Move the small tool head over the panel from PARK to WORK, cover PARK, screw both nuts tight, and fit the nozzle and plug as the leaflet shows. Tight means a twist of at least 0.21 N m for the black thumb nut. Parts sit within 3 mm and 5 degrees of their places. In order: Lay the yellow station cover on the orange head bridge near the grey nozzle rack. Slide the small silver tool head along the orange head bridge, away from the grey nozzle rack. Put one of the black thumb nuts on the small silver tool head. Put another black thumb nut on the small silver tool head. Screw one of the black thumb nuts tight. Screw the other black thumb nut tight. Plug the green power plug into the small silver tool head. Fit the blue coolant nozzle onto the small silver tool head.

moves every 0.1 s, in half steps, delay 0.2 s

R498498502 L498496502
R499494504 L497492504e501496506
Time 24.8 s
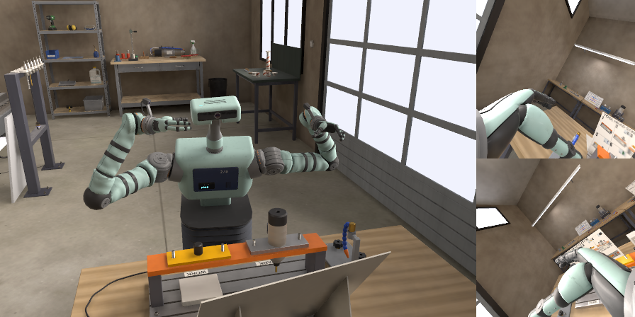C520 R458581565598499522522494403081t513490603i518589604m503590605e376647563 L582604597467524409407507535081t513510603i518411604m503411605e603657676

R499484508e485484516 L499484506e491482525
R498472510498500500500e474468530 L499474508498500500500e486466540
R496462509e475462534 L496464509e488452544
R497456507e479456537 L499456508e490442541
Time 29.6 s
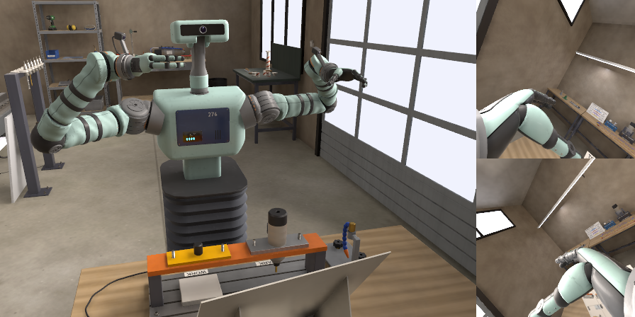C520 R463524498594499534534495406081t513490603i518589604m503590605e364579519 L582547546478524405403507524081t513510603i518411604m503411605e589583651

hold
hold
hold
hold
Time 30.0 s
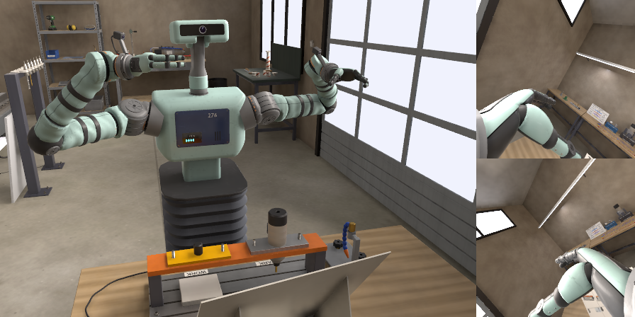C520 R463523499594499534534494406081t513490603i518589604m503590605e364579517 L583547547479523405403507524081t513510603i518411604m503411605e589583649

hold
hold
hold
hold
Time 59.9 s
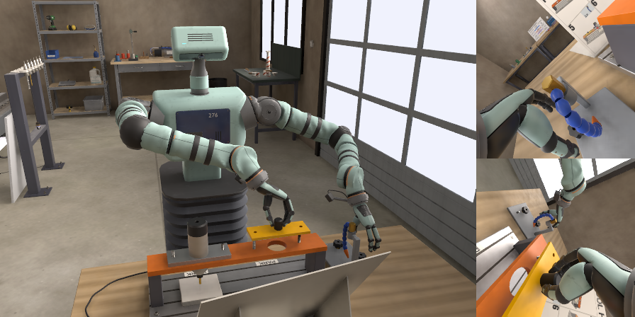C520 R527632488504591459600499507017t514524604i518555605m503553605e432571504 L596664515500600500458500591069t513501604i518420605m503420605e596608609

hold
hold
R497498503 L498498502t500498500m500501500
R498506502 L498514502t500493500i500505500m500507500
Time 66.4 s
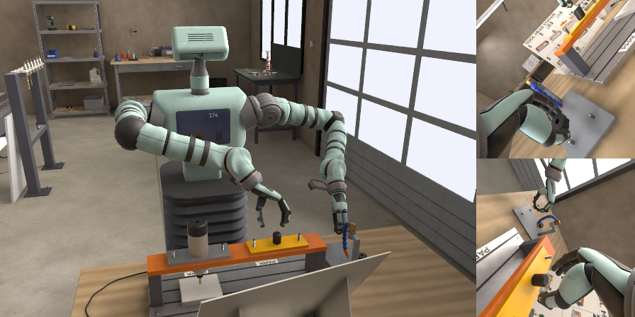C520 R520632494504591458600499507042t513512604i518567606m504567605e424569503 L581660536502599483489517598026t513480604i518442605m504441605e595595634

R412490557502504500500 L411458459
R405492541504508501500 L408466454
R400496526504512501500 L405468455
R396498509502516500500 L402468459500502500500
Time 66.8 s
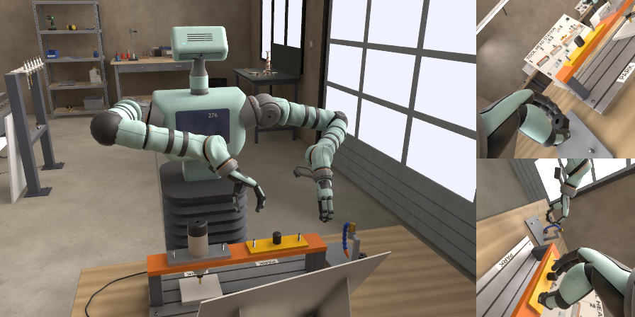C520 R502629506504591459600498505042t512512604i518567606m504567605e407567502 L563649528502599483489517598026t513480604i518442605m504441605e596604620

R395500496502518502500 L400470462
R395502486503520503500 L397474466500502500500
R396502480504520501500e409486536 L398476470
R396504478504520501500e409488544 L397478476500502500500
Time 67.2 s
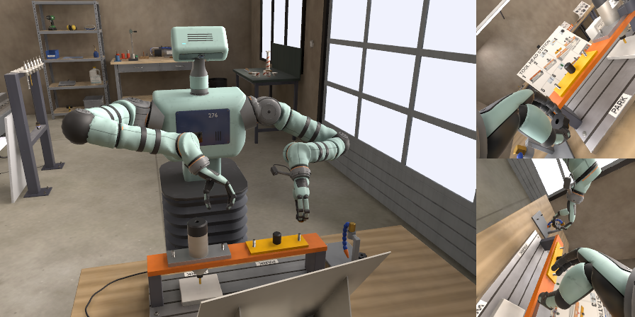C520 R477629506498592460600498491042t512512604i518567606m504567605e387567505 L539642517502599483490517598026t513480604i518442605m504441605e590619597

R396502480504520501500 L394480480
R396502478502520500500 L394482482500502500500
R399506476502520500500 L393486485t502491498
R402506471503520503500 L394486488500502500500
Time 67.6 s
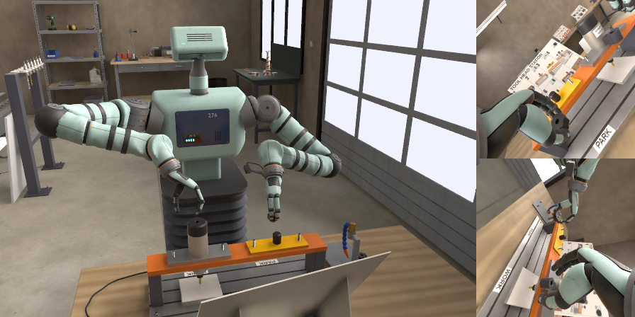C520 R458630501494593463598498478042t512512604i518567606m504567605e366564517 L519639512502599483491517598026t513480604i518442605m504441605e574630575

R405508466503518503500 L394488490
R408510460502518500500 L393490492498502502500
R411512457502518500500 L395490494e399508456
R415514449502516500500 L395490494e402500461
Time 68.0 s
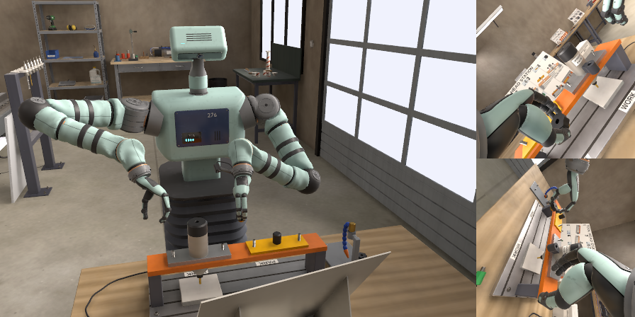C520 R436632493488593466594499465042t512512604i518567606m504567605e351562531 L496637508502599483492517598026t514480604i518442605m504441605e551636560

R417518446500514500500 L397490493500502500500e403492465
R420518444500514502500 L398490489e413480467
R426516445502514502500 L402490479e424468465
R440514455502510500500 L416490462500502502500e444454457
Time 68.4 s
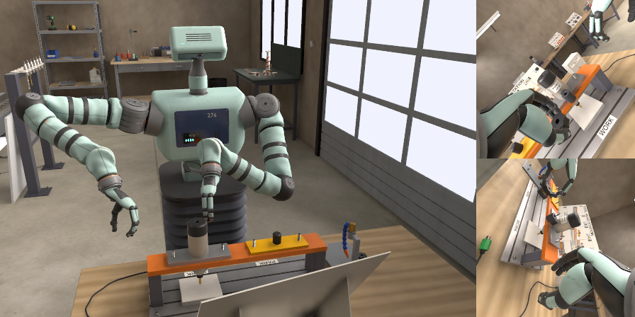C520 R417637481485594469589499454042t512512604i518567606m504567605e347562539 L472635506502599483493517598026t514480604i518442605m504441605e529634552

R456510468500508500500 L434494445e469432444
R477502483 L462496429e496420440
R495496497 L489496416t499491498m499503499e510428451
L508496412e512444464
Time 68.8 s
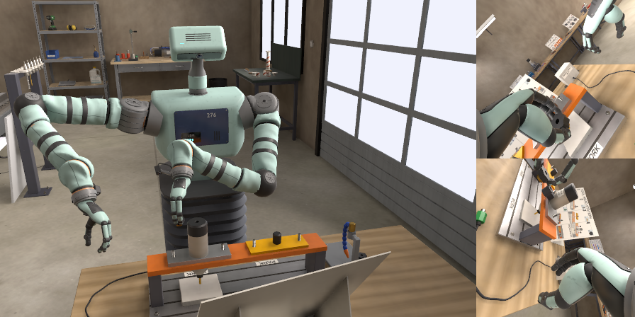C520 R404640472483594471585500448042t512512604i518567606m504567605e346562539 L454635495502599484494517598026t514480604i518442605m504441605e520621541

L516496415e510454473
L515502432e508466483
L513506450
L512504474
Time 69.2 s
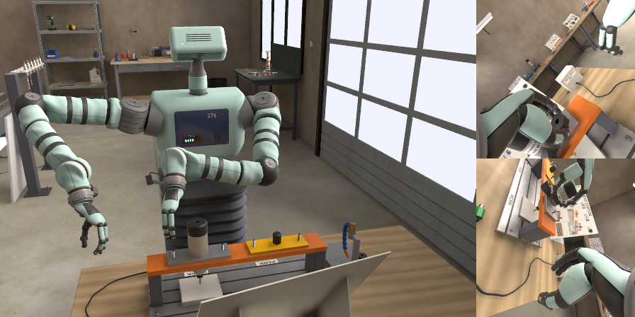C520 R404640472482594471585500448042t512512604i518567606m504567605e346562540 L455635477502599484494516598026t513479604i518442605m503441605e521611535

L508500491
hold
L505496503498500502500
L503496503
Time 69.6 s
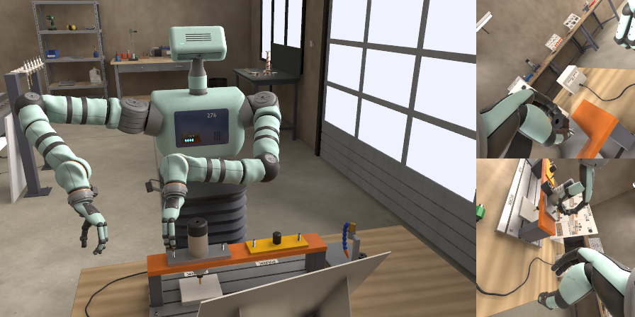C520 R404640472482594471585500448042t512512604i518567606m504567605e346562540 L456637472501599483494517598026t513479604i518442605m503441605e521609535

hold
hold
hold
R503498503 L503496503
R505498503
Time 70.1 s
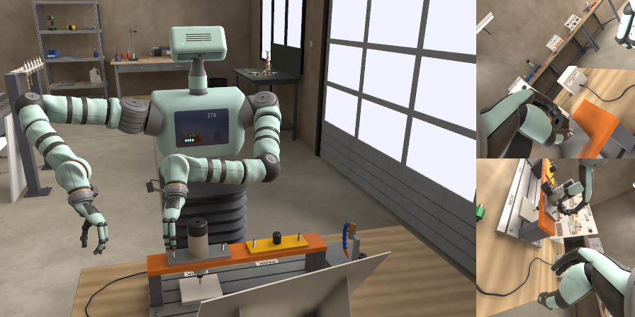C520 R404640472482594471585500448042t512512604i518567606m504567605e346562540 L456637471501598482494518598026t513479604i518442605m503441605e522610535

R505496503 L503496505
hold
hold
L502502502
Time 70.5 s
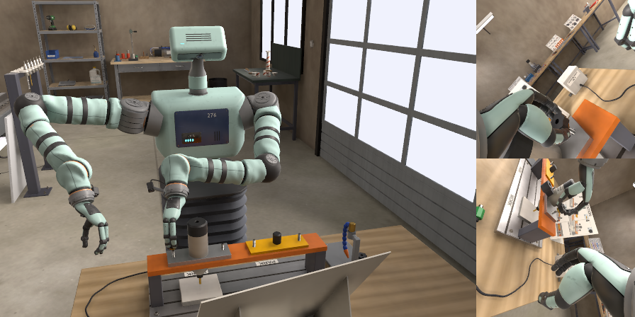C520 R405640472482594471585500448042t512512604i518567606m504567605e346562539 L457637472501598482494518598026t513479604i518442605m503441605e522610535

L503508503
L503512503
L502512502
L501512504
L501512504500504500500
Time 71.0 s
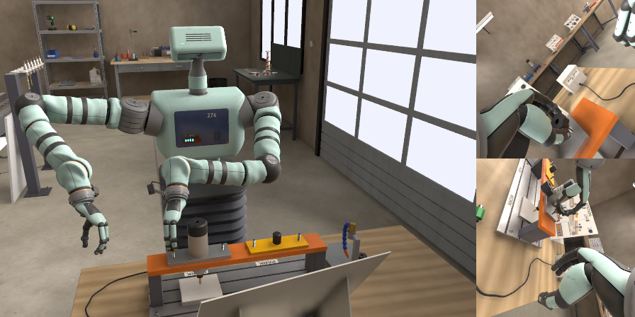C520 R405640472482594471585500448042t512512604i518567606m504567605e346562539 L457639472501598482494518598026t513479604i518442605m503441605e522611535

L502508502500516500500
L503500503500528500500
L505498503500536500500
L505498503500538500500t500492498i500507498m501504499
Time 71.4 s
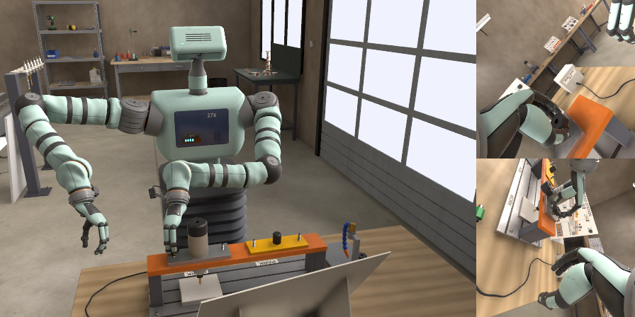C520 R405640472482594471585500448042t512512604i518567606m504567605e346562539 L457642472500598483502517598026t513479604i518441605m503441605e526611535

L503498503500536500500
L503498503500536502500e533484497
L503498503502538502500
L503498503502538500500
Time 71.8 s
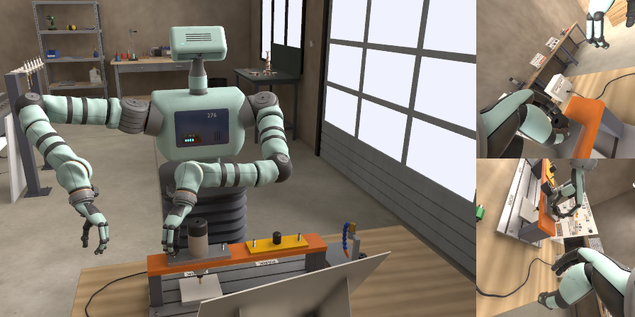C520 R405640472482594471585500448042t512512604i518567606m504567605e346562539 L457642472495598483529517594025t513479604i518442605m503441605e534609535

L503498503500536500500
L503498503500534500500
L503498503500522500500
hold
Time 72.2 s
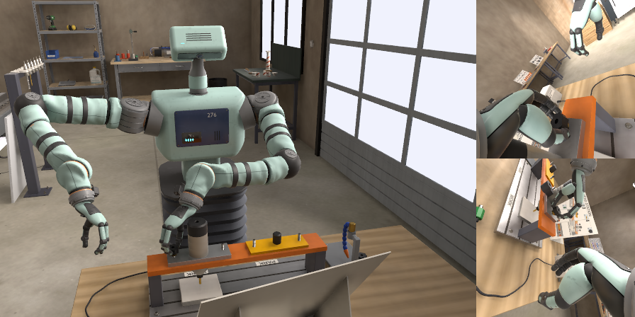C520 R405640472482594471585500448042t512512604i518567606m504567605e346562539 L457642472491599486554517583025t513479604i518442605m503441605e539606535

hold
Lt500494499i499505499m500503499
Lt500498500i500502500m500501500
Lt500501500i500499500m500499500
Lt500501500i500499500m500499500
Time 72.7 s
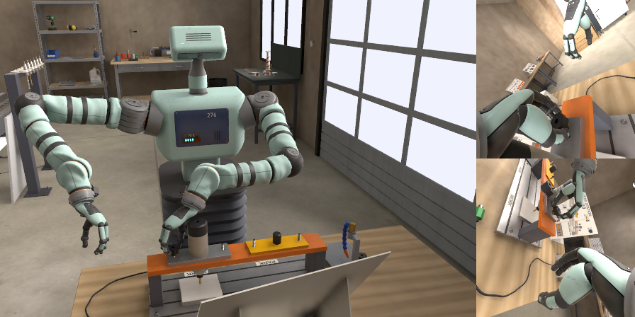C520 R405640472482594471585500448042t512512604i518567606m504567605e346562539 L457642472490599486559517579029t513481604i518440605m503439605e539605535

Lt500502500i500498500m500498500
Lt500503500i500498500m500498500
Lt500506500i500494500m500494500
Lt500508500i500493500m500493500
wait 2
Lt500502500
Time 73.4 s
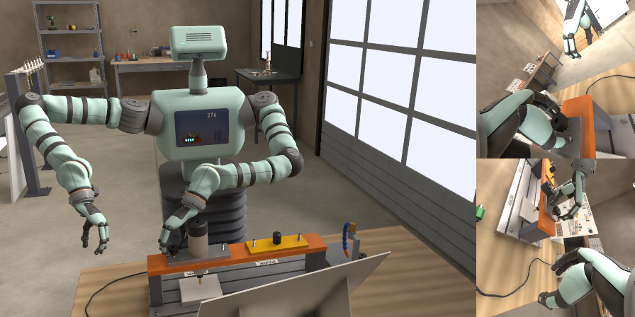C520 R405640472482594471585500448042t512512604i518567606m504567605e346562539 L457642472490599486559517579043t513488604i518433605m503432605e539605535

hold
L502492502i499499500
L502472502
L502454511
L497454542
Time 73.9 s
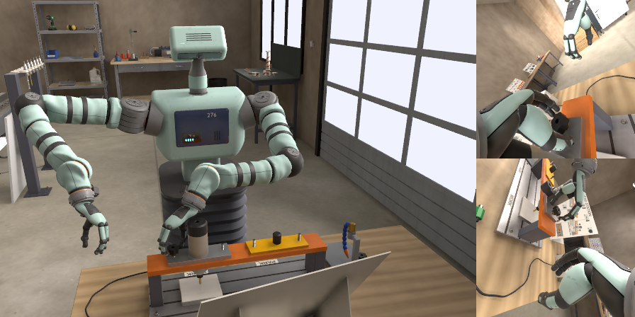C520 R405640472482594471585500448042t512512604i518567606m504567605e346562539 L457639472490599486559517579045t513489604i518432605m503432605e539604534

L492464576
L494476597
L500486606500498500500
L527494602502492500500
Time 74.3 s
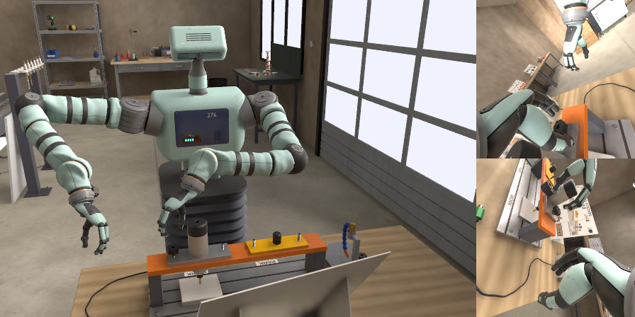C520 R405640472482594471585500448042t512512604i518567606m504567605e346562539 L456632489490598486558518579046t513490604i517431605m503431605e544603535

L557500588504486499500e555508520
L583504563506482499500e570502527
L600508540506480499500
L610510523504478499500
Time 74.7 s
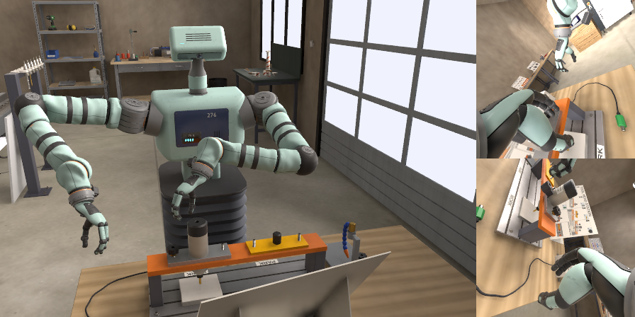C520 R405640472482594471585500448042t512512604i518567606m504567605e346562539 L466632504491599486551517585046t513490604i517431605m503431605e555606540

L612510513505476497500
L610512511507476497500
L611512509506478499500
L612510510504478499500
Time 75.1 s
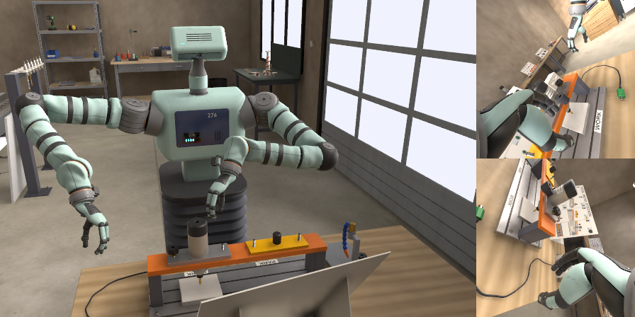C520 R405640472482594471585500448042t512512604i518567606m504567605e346562539 L492635508493599488534513593046t513490604i517431605m503431605e573605552

L612508510505476497500
L612508510505476497500
L611506509504476499500
L611504507504476499500
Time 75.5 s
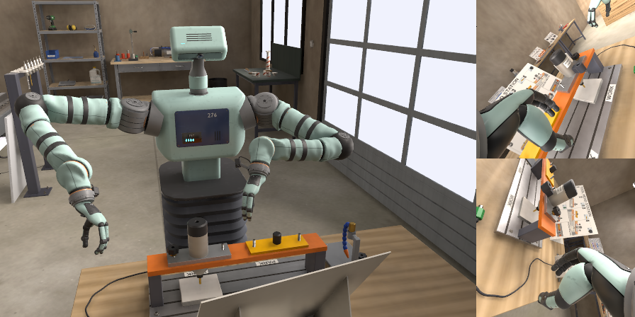C520 R405640472482594471585500448042t512512604i518567606m504567605e346562539 L514637510495599490519510598046t513490604i517431605m503431605e588601569

L611502507504476499500
L609500507504476499500
L609498505504476499500
L609496505505476497500
